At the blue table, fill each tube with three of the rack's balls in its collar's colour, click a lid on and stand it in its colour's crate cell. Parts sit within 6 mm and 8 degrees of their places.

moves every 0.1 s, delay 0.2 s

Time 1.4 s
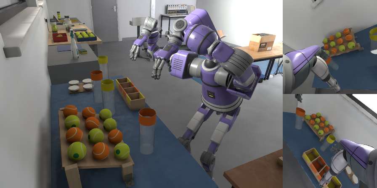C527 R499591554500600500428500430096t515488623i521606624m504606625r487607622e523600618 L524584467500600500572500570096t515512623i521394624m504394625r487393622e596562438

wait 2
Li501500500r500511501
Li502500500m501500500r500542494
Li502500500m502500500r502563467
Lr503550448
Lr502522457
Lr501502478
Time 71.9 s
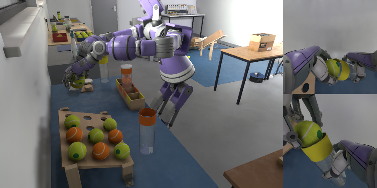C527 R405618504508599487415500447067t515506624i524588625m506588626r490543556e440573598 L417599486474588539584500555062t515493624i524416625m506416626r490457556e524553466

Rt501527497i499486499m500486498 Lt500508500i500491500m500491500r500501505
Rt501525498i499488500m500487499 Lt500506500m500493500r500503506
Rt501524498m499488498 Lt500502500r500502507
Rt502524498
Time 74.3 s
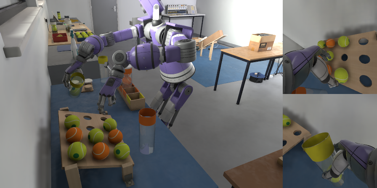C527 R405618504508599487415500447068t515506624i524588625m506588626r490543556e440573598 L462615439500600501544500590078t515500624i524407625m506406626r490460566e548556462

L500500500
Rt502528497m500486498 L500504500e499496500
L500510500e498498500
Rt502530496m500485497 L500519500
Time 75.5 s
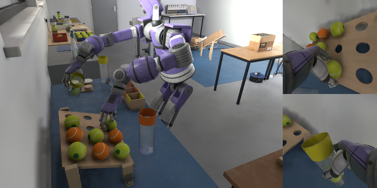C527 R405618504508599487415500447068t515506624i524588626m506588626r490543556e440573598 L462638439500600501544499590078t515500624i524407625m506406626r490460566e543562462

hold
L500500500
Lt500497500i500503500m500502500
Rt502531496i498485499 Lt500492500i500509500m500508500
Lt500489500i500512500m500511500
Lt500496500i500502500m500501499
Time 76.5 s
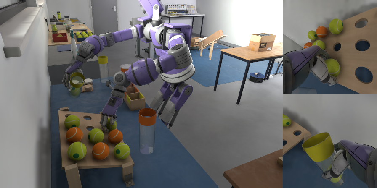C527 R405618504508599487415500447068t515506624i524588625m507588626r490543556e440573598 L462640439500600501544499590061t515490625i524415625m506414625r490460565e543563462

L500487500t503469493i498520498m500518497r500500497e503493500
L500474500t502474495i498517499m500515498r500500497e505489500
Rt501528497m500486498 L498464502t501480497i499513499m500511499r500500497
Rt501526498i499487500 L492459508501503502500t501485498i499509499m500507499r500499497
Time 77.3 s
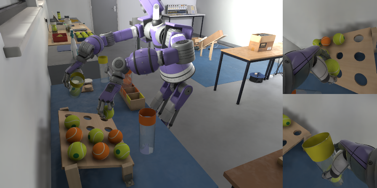C527 R405618504508599487415500447068t515505624i524588625m507588626r490543556e441573598 L457619444496600504549498587057t515489624i524417625m506417625r490459557e546556462

Rt501528497i499486500m500486498 L469472531507512509500t501486499i499508500m500505499e490491501
Rt502529497m500485498 L469473530508512509500t501479497i499511499m500509498e489493501
Rt502532495i499484499m500484497 L469471529508512509500t502477497i499513499m500510498r500499500
Rt502534495m500483497 L469474530508512508500
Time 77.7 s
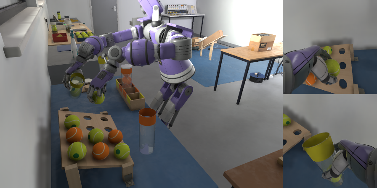C527 R405618504508599487415500447068t515505624i524588625m506588626r490543556e440573598 L444607457485598516564497577058t515490624i524417625m506416625r490458557e542553462

Ri498483499 L468473531508512509500t501480497i499511499r500499499
Rt502533495i498484499 L470477530507511509500t501482498i499510499m500508499
Rt502531496m499484498 L471480528507511508500t501484498i499509499m500507499
L475489526505508506500t501486499i499508500m500506499
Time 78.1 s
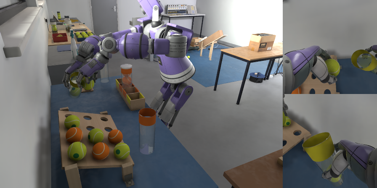C527 R405618504508599487415500447067t515506624i524588625m507588626r490543556e440574598 L430596471478593530577498564057t515489624i524417625m506417625r490457556e534551463

Rt501529497i499485500m500485498 L481501522503505504500t501487499i499507500e484499504
Ri499486500 L484509520t501488499m500505499e486500504
L487514517501501501500t501487499i499508499e485502504
Rt501530496i499485499 L491516514t501485498i499509499m500506499
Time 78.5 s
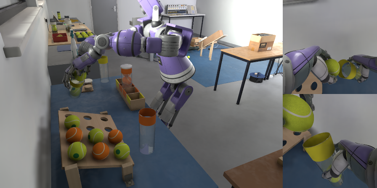C527 R405618504508599487415500447068t515506624i524588625m506588626r490543556e440573598 L420592482474589538583500555057t515489624i524417626m506417625r490457556e527551465

Rt502532495i499484499m500484497 L494511509t501484498m500507499
L497505505
hold
Rt502531496i498485499
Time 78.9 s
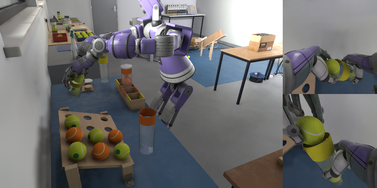C527 R405618504508599487415500447067t515506624i524588625m507588626r490543556e440573598 L416598487474588539584500555057t515489624i524417625m506417625r490457556e523552466

Rt501529497m500485498 Lt502485499m500506499
Rt501527497i499487499m500486498 Lt501489500i499506500m500505500
Rt501526497m500487498 Lt500496500i500502500m500502500
Rt501526498i499488500 Lt499500500i500499500m500499500
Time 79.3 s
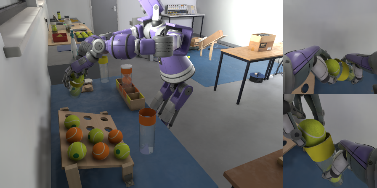C527 R405618504508599487415500447068t515505624i524588625m507588626r490543556e440573598 L416598487474588539583500555058t515489624i524417625m506417625r490457556e523552466

Rt501525498m500488498 Lt500501500i500499500m500499500
Rt501524498i499489500 Lt500501500i500498500m500498500
Rt501525498i499488500 Lt500502500i500498500m500498500
Rt501528497i499487500m499486498 Lt500505500i500495500m500494500r500501502
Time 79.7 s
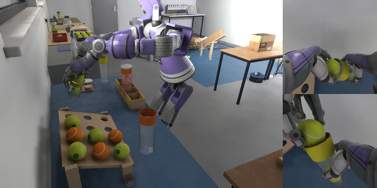C527 R405618504508599487415500447068t515505624i524588625m507588626r490543556e440573598 L416598487474588539583500555062t515492624i524415625m506415625r490457556e523552466

Rt502529497i499486500 Lt500509500i500492500m500492500r500501505
Rt502530497 Lt500507500m500494500r500501505
Rt502531496m500485497 Lt500503500r500501505
Ri499485499m500485498 Lr500501505
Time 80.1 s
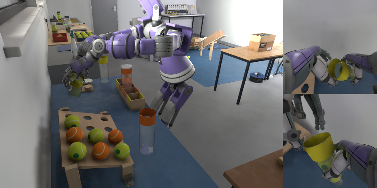C527 R405618504508599487415500447068t515505624i524588625m506588626r490543556e440573598 L416598487474588539583500555078t515500625i524407625m506407625r490458560e523552466

Rt502532496 L502496497r500501504
Rt502531496 L505491492i499500500r500501503
L508486482499498499500
L510484472498496498500
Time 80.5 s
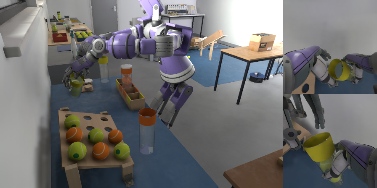C527 R405618504508599487415500447068t515505624i524588625m506588626r490543556e440573598 L417596486474588539583500555078t515500625i524406625m506407625r490459565e525552466

Rt502530497i498486500 L508490463496493495500
L505499455493489492500e498492502
Rt502529497m500486498 L503506453492488490500e491492504
L502507450491487490500e488495505
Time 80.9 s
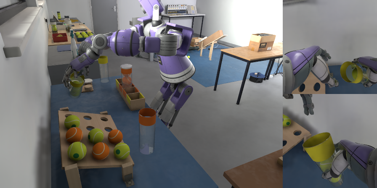C527 R405618504508599487415500447068t515505624i523588625m506588626r490543556e440573598 L420592470477592531577498564078t515500625i523406625m506407625r490460566e526549466

Rt502532496i499484499m500484498 L502508451491487490500e484495507
L502507451491486491500
L502508450491486491500
L502512451491487490500
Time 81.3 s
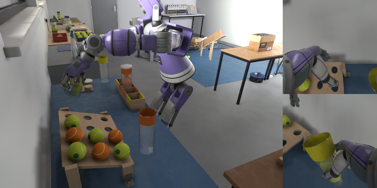C527 R405617504508599486415499447067t515506624i524588625m506588626r490543556e440572598 L422595448485598516563497578078t515500625i523406625m506406625r490460566e520547468

L501508454491488491500
L501507460492489492500
Rt501531496i499485499 L501505470494492494500
L500503482496495497500
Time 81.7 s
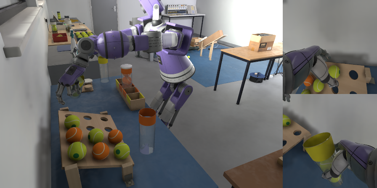C527 R405618504508599487415500447067t515505624i524588625m506588626r490543556e440573598 L423599428497600504548498588078t515500625i523406625m506406625r490460566e508549474

L499501492
hold
Rt501529497i499486500m500485498 L500501500
hold
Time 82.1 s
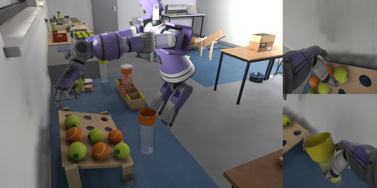C527 R405618504508599487415500447067t515505624i524588625m506588626r490543556e440573598 L423600424500600500544500590078t515500625i523406625m506406625r490460566e503551477

L500501500
L500504500
Rt501531496i499485499m500484497 L500510500
Rt502532496 L500520500
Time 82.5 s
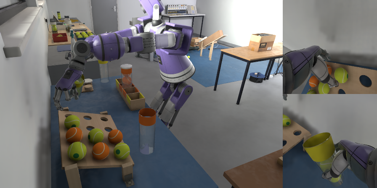C527 R405618504508599487415500447068t515505624i524588626m506588626r490543556e440573598 L423601424500600500544500590078t515500625i523406625m506406625r490460566e503551476

L500529500
L501534499e498511499
L501534500e497512500
Rt502531496m500485497 L500531500e497515501
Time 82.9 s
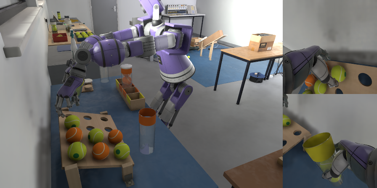C527 R405618504508599487415500447067t515505624i524588625m506588626r490543556e440573598 L423612423500600500544500590078t515500625i523406625m506406625r490460566e503556476

L500527500500500500500
L500522500
Rt502530497i498486500m500486498 L499512500
L500506501
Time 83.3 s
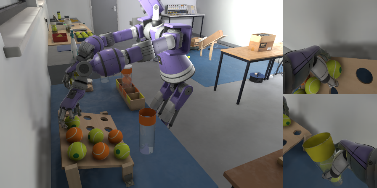C527 R405618504508599487415500447067t515505624i524588625m507588626r490543556e440573598 L423623423500600500544500590078t515500625i523406625m506406625r490460566e502562477

hold
Rt502531496i499485499m500485498
Rt503533495i498484499m500483497 Lt500498500i500503500m500503500
Rt503535495i498483499 Lt500493500i500508500m500508500
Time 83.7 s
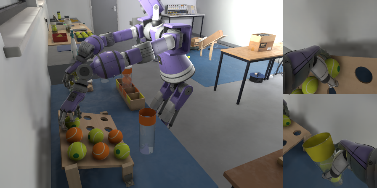C527 R405618504508599487415500447067t515505624i524588626m507588626r490543556e440573598 L423625424500600500544500590078t515500625i523406625m506407625r490460566e502562477

Lt500489500i500512500m500512500
Rt502534495i499484499 Lt500498500i500501500m500501500
Rt502533495 Lt501489500i500504500m500504499r500500499
L500500500t502477498i499510500m500510498r500500497
L500499500t502467494i499517499m500517497
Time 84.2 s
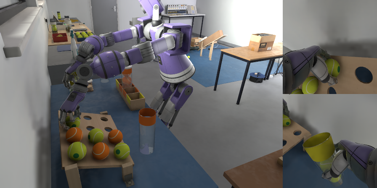C527 R405618504508599487415500447067t515506624i524588625m507588626r490543556e440573598 L423625424500600500544500590064t515493625i523414626m506414626r490460566e502562477

Rt502532496i498485499m499484498 L500493500i499517498r500500497
Rt502531496 L500485500t501468493i499519497m500518496r500500497
Rt502530496m500485497 L500471501t501472495i499517498m500517497
L500460505t501477496i499513499m500513498r500500497
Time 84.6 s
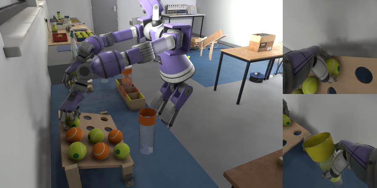C527 R405618504508599487415500447067t515506624i524588625m506588626r490543556e440573598 L423623423500600500544500590056t515487625i524417625m506416625r490460562e502561477

Rt502529496i499486499 L500458516502504503500t501484498i499509500m500509499
L499464529505508506500t501489499i499506500m500506499r500499497e528476486
L499472540508511508500t501492499i500505499m500505499
Rt501528497i499487500m500487498 L499478548509514509500t501494500i500503500m500504500r500499498
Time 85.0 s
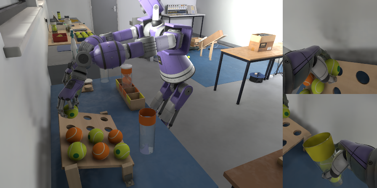C527 R405618504508599487415500447068t515505624i523588625m506588626r490543556e440573598 L423608428497600502548500588056t515488625i524417626m507417625r490459559e509552472

Rt501527498i499488500 L499480552509514509500t500492500i500504500r500499499
Rt501525498m500488499 L498481552509514509500t500487499i499505500m499505499
L497481552510514510500t501481498i499508499m499508498r500499500e521498493
Rt501527497i499487500m500487498 L498482552510515510500t502476497i499511499m500511498e516496495
